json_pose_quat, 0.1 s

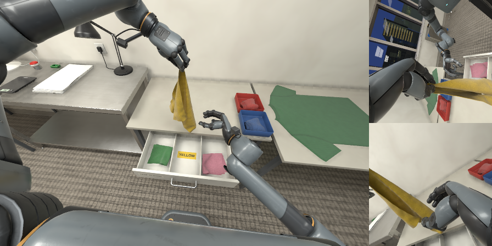R 511 -43 1059, 34 90 -28, 94 -35 0, 38, tips 17 19 124, 26 74 125, 6 74 125, -13 40 66. L 577 69 1264, 37 -38 -85, 61 79 -9, 0, tips 18 -45 121, 24 -57 124, 6 -53 123, -14 -43 56. Base. Head 6 50. Camera 127 8 1483, 64 7 -77, 10 -99 0
{"right": {"position": [0.511, -0.043, 1.059], "rotation": [0.341, -0.658, -0.457, -0.492], "gripper": 0.038, "thumb": [0.017, 0.019, 0.124], "index": [0.026, 0.074, 0.125], "middle": [0.006, 0.074, 0.125], "ring": [-0.013, 0.040, 0.066]}, "left": {"position": [0.577, 0.069, 1.264], "rotation": [0.243, 0.297, 0.915, -0.127], "gripper": 0.000, "thumb": [0.018, -0.045, 0.121], "index": [0.024, -0.057, 0.124], "middle": [0.006, -0.053, 0.123], "ring": [-0.014, -0.043, 0.056]}, "base": [0.000, 0.000, 0.000], "head": [0.104, 0.874]}

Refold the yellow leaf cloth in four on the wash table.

{"right": {"position": [0.510, -0.020, 1.076], "rotation": [0.340, -0.660, -0.449, -0.497], "index": [0.026, 0.075, 0.125], "ring": [-0.013, 0.040, 0.067]}, "left": {"thumb": [0.019, -0.055, 0.116], "index": [0.023, -0.049, 0.121], "middle": [0.006, -0.048, 0.120], "ring": [-0.013, -0.043, 0.056]}}
